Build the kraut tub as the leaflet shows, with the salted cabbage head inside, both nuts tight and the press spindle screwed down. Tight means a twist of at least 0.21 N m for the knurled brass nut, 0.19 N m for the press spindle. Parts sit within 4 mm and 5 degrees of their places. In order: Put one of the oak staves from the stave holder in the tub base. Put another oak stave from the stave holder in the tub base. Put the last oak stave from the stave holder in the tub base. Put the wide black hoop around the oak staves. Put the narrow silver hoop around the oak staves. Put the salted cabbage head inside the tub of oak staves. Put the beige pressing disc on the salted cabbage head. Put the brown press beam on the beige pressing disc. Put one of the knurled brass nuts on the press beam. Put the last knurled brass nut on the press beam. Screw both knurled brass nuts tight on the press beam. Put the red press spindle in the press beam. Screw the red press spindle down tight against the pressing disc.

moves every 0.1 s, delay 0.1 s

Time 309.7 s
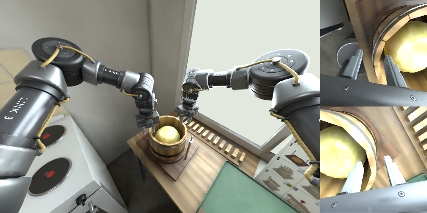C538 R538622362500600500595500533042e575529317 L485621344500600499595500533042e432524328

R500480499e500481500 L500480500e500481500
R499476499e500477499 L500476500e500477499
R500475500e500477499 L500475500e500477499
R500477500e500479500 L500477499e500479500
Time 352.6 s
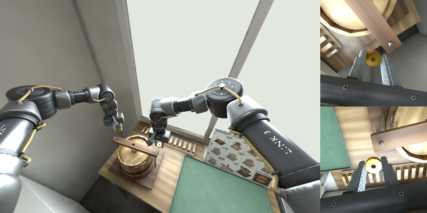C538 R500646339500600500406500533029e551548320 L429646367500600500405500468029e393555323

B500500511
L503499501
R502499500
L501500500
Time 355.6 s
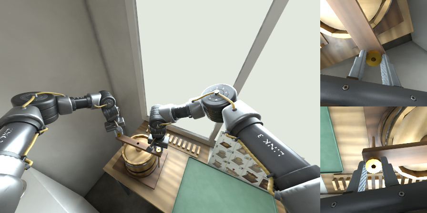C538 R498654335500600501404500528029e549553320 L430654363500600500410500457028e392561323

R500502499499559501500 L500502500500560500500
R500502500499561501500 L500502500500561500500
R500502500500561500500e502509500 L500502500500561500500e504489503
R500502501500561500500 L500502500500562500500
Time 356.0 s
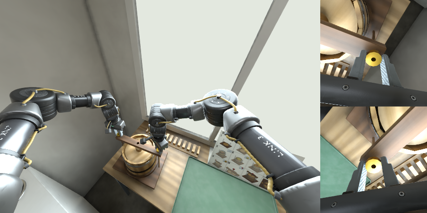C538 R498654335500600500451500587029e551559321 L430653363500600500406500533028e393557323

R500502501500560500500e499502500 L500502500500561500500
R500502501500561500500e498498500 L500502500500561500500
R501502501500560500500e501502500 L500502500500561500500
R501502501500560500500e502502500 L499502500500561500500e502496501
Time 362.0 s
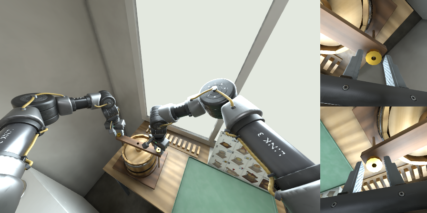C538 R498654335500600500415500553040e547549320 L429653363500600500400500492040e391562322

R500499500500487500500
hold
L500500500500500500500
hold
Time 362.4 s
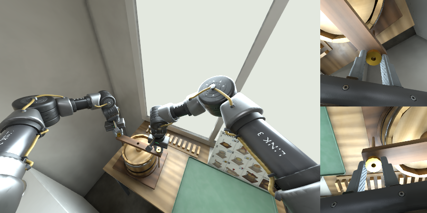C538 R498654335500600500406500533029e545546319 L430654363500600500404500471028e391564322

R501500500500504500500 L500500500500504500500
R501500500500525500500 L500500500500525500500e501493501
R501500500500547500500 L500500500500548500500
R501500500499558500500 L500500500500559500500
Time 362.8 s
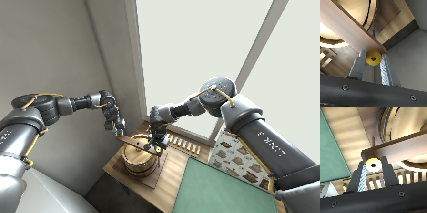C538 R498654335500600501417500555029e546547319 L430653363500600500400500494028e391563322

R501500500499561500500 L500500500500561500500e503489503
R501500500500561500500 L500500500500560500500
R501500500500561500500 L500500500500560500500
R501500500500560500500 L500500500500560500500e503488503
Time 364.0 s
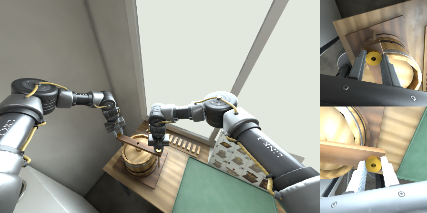C538 R498654335500600500599500488029e552560321 L430653363500600499587500549028e396550325

R501500500500560500500e500501500 L499500500501560500500e499502499
R501500500500560500500e500500500 L499500500500561500500e497502499
R501500500500561500500e500498500 L499500500500561500500e500501500
R501500500500560500500e500500500 L499500500500560500500e501499500
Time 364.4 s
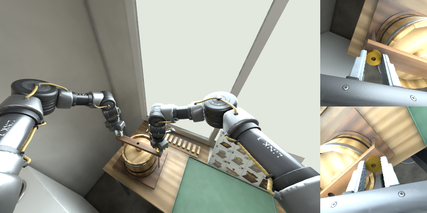C538 R498654335500600500554500416029e552561321 L430654363500600500593500463028e396551324

R501500500500560500500e500499500 L499499500500560500500e501499500
R501500500500560500500e501501500 L499500500500560500500e498503499
R501500500500561500500e501500500 L499500500500560500500
R501500500500560500500e499498500 L499500500500560500500e498500499
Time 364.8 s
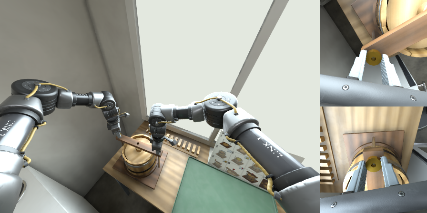C538 R498654335500600500468500405029e552561321 L430654363500600500530500405028e396551325

R501500500500560500500e501501500 L500500500500561500500
R501500500500560500500 L500500500500560500500
R501500500500556500500 L500500500500556500500
R501500500500536500500 L500500500500536500500
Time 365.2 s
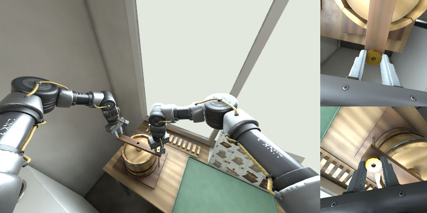C538 R498654335500600500406500465029e553562321 L430653363500600500446500416028e397549325

L500500500501514500500
R501500500500502500500
hold
R501500500500500500514 L500500500500500500514
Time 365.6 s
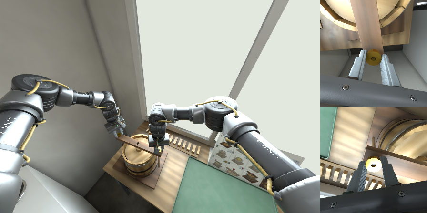C538 R498654335500600500401500486029e553565321 L430654363500600500428500430028e398547325

R501500500500499500511 L500500500500500500512
hold
hold
R500500499500496500500 L500500500500496500500
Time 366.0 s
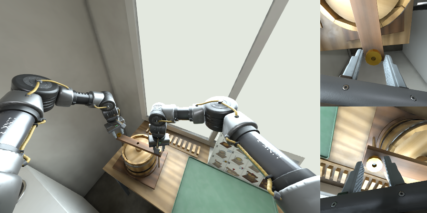C538 R498654335500600500401500486040e553565321 L430654363500600500428500430040e398547325

R499500499500475500500e497489500 L500499500500475500500
R499500500500453500500 L501499500500453500500
R499499500500442500500 L501500499500442500500
R500500499500440500500 L500500499500440500500
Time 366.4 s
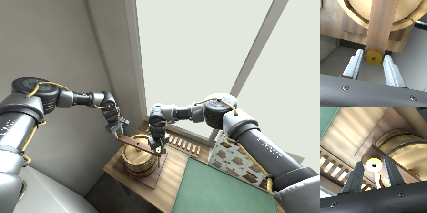C538 R498655336500600500418500443040e552562321 L430654363500600500467500406040e397549325

R500500499500440500500e494483499 L499500500500439500500
R500500500500441500500 L500500500500440500500
R500499500500441500500 L500500500500440500500
R500499500500440500500e492483498 L501500500500440500500
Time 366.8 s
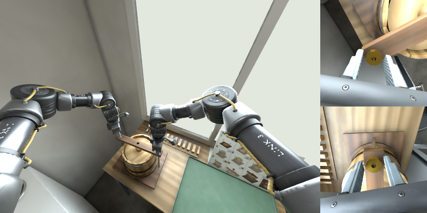C538 R498654335500600500492500400040e550555321 L430654363500600500553500415040e394555324

R500500500500440500500e493489498 L500500500500440501500
R501499500500440500500e497494499 L500500499500440500500
R500500499500440500500e499499500 L501500500500440500500
R500500500500440500500e500500500 L501499500500440500500e500502500
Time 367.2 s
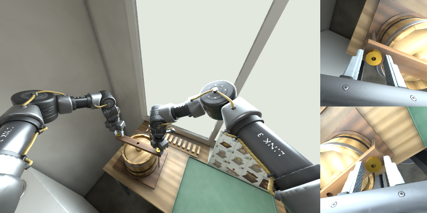C538 R498654335500600500572500431040e547550320 L430654363500600500599500488040e392560323

R500500500500441500500e500501500 L500500499500440500500e500500501
R501499500500440500500e500499500 L500500499500440500500e499500500
R500499500500440500500e501499500 L500500500500440500500e500500499
R500500499500440500500e501501500 L500500500500440500500e501500501
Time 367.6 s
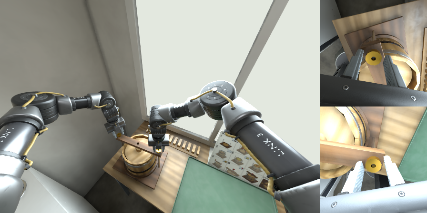C538 R498654335500600500599500512040e547550320 L430654363500600500572500570040e392561323

R500500500500440500500e500499500 L500499500500439500500e500499500
R501500500500440500500e500499500 L501500499500439500500e499501499
R500500500500440500500e501500500 L500500500500440500500e500500499
R500500499500439500500e500499500 L500500500499440500500
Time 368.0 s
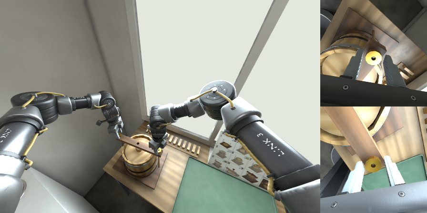C538 R498654335500600500554500584040e547550320 L430654363500600500491500600040e392561322

R500500500500440500500e500499500 L500499500500440500500e501498501
R500500500500440500500e503501501 L500500499500440500500
R501500500500440500500e502501500 L501499500500440500500e501499500
R501500500500441500500e500498500 L500500500500440500500e500501500
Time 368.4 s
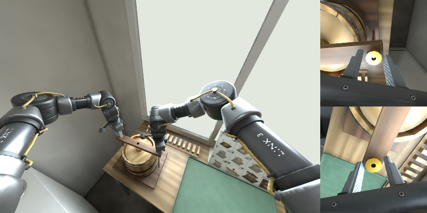C538 R498654335500600500468500595040e547550320 L430654363500600500417500556040e392561323

R500500500500440500500 L501499500500439500500
R500500500500444500460 L499501499500444500460
R499500499500464500500 L499500500500465500500
L500500500500487500500
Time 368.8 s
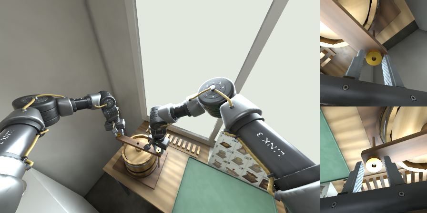C538 R498654335500600501409500541039e545547319 L430654363500600500403500477029e391563322

hold
R501500500499504500500 L500499500500504500500
R500500499499525500500 L500500500500525500500e501493501
R500500499500548500500 L500500500500547500500
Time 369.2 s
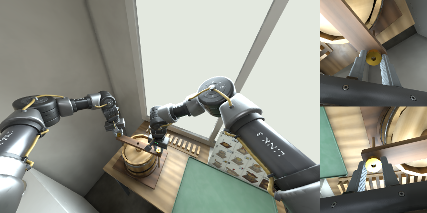C538 R498654335500600500409500542029e545547319 L430654363500600500403500478028e391564322

R500500500500559500500 L500500500500559500500
R500500500500560500500 L500500500500561500500e503488502
R500499500500560500500 L500499500500560500500
R500499500500561500500 L500499500500560500500
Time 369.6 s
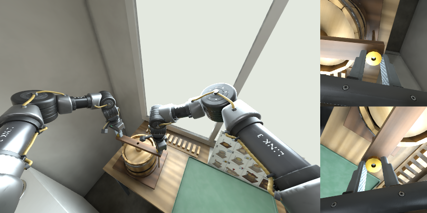C538 R498654335500600500471500596029e548553320 L430654363500600500419500558028e392559323

R500500500500561500500 L500499500500561500500
R500500500500560500500 L500500500500561500500e504487503
R500500500500560500500e502506500 L500500500500560500500
R500500500500560500500 L500500500500560500500
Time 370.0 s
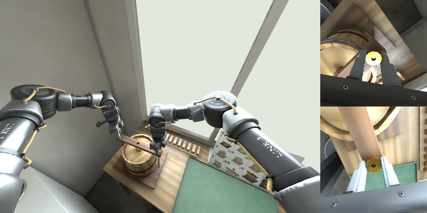C538 R498654335500600500557500582029e551560321 L430654363500600500495500600028e394555324

R500500500500560500500e501502500 L500500500500560500500
R500500500500561500500e500497500 L500500500500561500500e505494502
R500500500500560500500e500499500 L500500500500560500500
R500500500500561500500e501499500 L500499500500561500500e499502500
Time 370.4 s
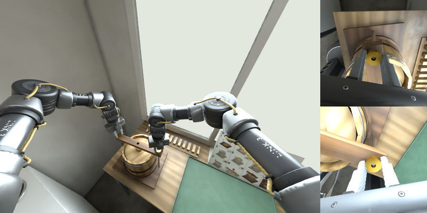C538 R498654335500600500600500507029e551561321 L430654363500600500574500567028e396551325

R500500500500560500500e500500500 L500499500500560500500
R500500500500561500500e500500500 L500499500500561500500e500500500
R501500500500561500500e500499500 L500499500500561500500e501500500
R501500500500560500500e500501500 L500499500500560500500e499499499
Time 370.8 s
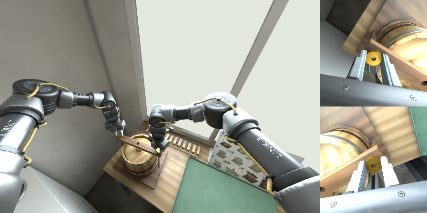C538 R498655335500600500568500427029e552561321 L430654363500600500599500484028e396551325

R501500500500560500500e500500500 L500499500500560500500e499501499
R501500500500561500500e501501500 L500499500500561500500
R501500500500560499500e500502500 L500499500500560500500e497500500
R501500500500561500500e498499501 L500499500500561500500
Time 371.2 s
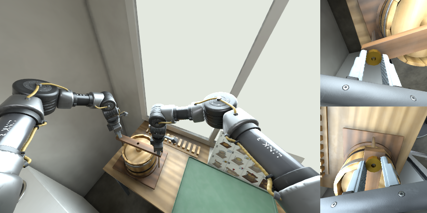C538 R498655335500600500486500401029e552561321 L430654363500600500550500413028e396551325

R501500500500560500500e500500500 L500499500500560500500e499502499
R501500500500561500500e500500500 L500499500500561500500
R501500500500560500500 L500499500500560500500
R501500500500556500500e503510500 L500499500500556500500
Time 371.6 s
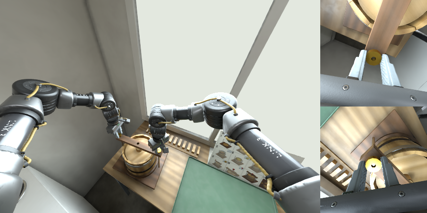C538 R498655335500600500414500449029e552562321 L430655363500600500464500407028e396551325

R501499500500536500500 L500499500500536500500
hold
R501499500500502500500
L500499500500500500500
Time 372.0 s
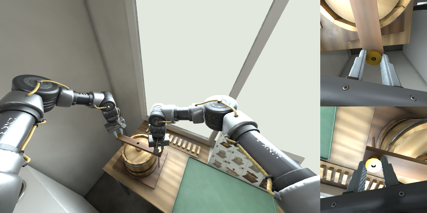C538 R498654335500600500401500489029e553564321 L430654363500600500428500430028e398548325

hold
R501499500500500500515 L500499500500500500514
R501499500500500500511 L500499500500500500512
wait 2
R500500499
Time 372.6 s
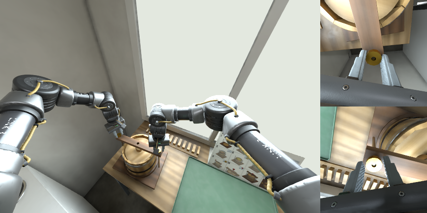C538 R498654336500600500401500490040e553564321 L430654363500600500428500431028e398548325

hold
hold
hold
R500500500500496500500 L500500499500496500500
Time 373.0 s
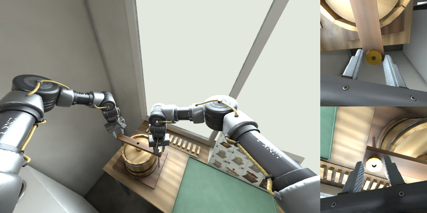C538 R498654335500600500401500490040e553564321 L430654363500600500428500431040e398547325

R500500499500475500500 L501500499500475500500
R500500499500452500500 L501500499500453500500
R499500500500442500500e493482500 L500500500500442500500
R499499500500440500500 L499500500500439500500
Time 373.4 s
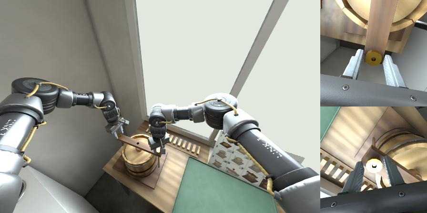C538 R498655335500600500416500446040e552562321 L430654363500600500467500406040e396550325

R500499500500440500500 L499500500500440500500
R501500500500439500500 L500500499500440500500
R501500500500439500500e491482498 L501500500500439501500e498509500
R500499500500439500500 L501500499500439501500
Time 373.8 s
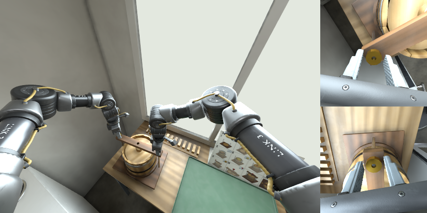C538 R498655335500600500489500401040e550555321 L430654363500600500552500415040e394555324

R500499500500439500500e496493499 L501499500500439500500
R500500499500440500500e500501500 L500500500500440500500
R500500500500440500500e500502500 L500500500500440500500
R500500500500439500500e499498500 L500500500500440500500e498504499
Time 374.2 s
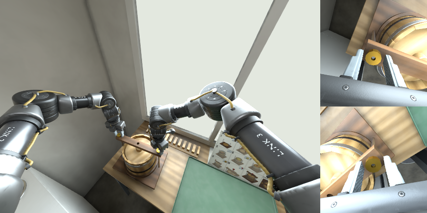C538 R498655335500600500571500429040e547551320 L430654363500600500599500487040e393559323

R500500500500439500500e500499500 L500500500500439500500e499501499
R500499500500440500500e501500500 L500500500500440500500e500502500
R500499500500439500500e501499500 L500500499500439500500e500500500
R500500500500440501500e501499500 L500499499500440500500
